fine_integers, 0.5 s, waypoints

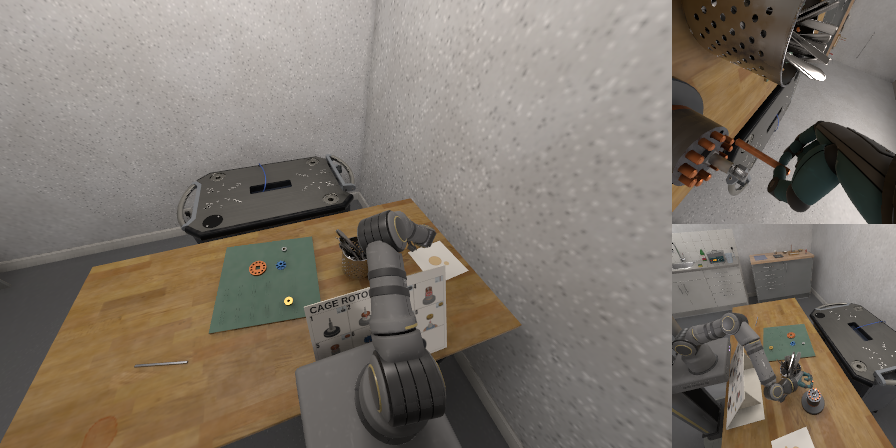R 593 -245 180, 85 -32 -42, 36 93 2, 0, tips 15 31 90, 16 46 92, 6 38 53. Base. Camera 17 134 817, 67 -21 -71, -30 -95 0
59260,-24471,18014,3845,19763,-2210,0,1502,3073,9044,1555,4607,9172,556,3762,5262,0,0,0

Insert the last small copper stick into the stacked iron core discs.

59386,-24529,16531,3847,19764,-2209,0,1498,3579,8768,1692,4133,8945,556,3766,5256,-3,2,0
